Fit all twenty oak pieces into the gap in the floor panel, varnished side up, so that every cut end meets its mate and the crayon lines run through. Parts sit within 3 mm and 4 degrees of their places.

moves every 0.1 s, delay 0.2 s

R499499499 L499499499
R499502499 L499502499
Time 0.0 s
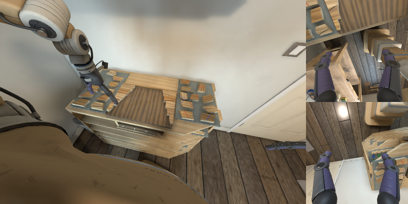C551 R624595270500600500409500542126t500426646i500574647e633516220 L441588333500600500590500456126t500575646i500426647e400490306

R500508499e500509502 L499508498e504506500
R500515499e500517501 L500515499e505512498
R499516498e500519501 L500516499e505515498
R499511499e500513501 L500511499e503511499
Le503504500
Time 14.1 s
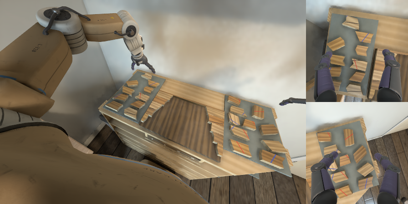C551 R668597316534588533569500428093t500443646i500553647e624523243 L484599398509591541598500478126t500575646i500426647e437523336

R504511448496525506500t500508500i500496500e507501487 L506517440488485501500e517489498
R503512445496525507500t500508500i500497500 L506518439487485501500e518488497
R501512446497525507500t500498500 L505518441487485500500e514494498
R500513447498524506500t500503500i500486499 L504516442487485499500e510499499
R499512448499523506500t500501500i500499500 L504516442487485498500e507503500
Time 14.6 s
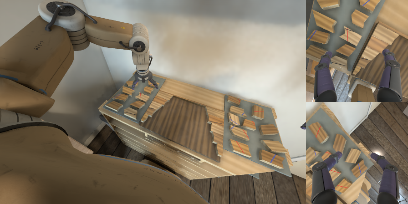C551 R671604288534593511529500404073t500454647i500543647e630524232 L487608366499598522600500506126t500575646i500426647e441520335

R498511452499521506500t500504500 L503514447489486498500e505507501
R497508459499518505500t500500499i500504500 L503512455490489498500
R497505472499513504500t500503500i500503500 L503508469493492498500
R497502483500507502500 L501505481495495499500
R497500492500503501500 L500501490497497499500
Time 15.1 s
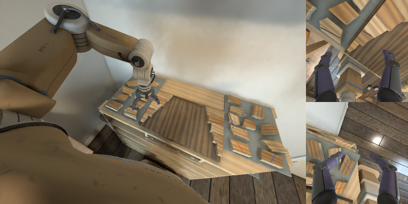C551 R672611263526596498491500400069t500455646i500540647e635527218 L490616339499600504596500529126t500575646i500426647e443522336

R498498497t500501500
hold
hold
hold
hold
R498498500 L498499500
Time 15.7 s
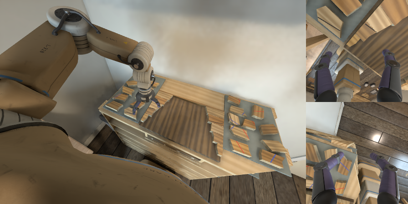C551 R671611260524597496486500401067t500458646i500542647e636528215 L490617335500600501594500533126t500575646i500426647e443523336

R498498502 L498500502
hold
R499498500 L499499500
hold
hold
B500500501
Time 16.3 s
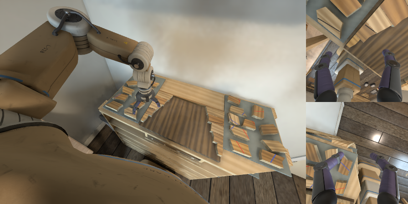C551 R672611261524597496486500401067t500458646i500542647e636528215 L490617336500600500595500533126t500575646i500426647e443524336

B500499507
B500498519
B499497531
B499495543
B499494553
B499493562
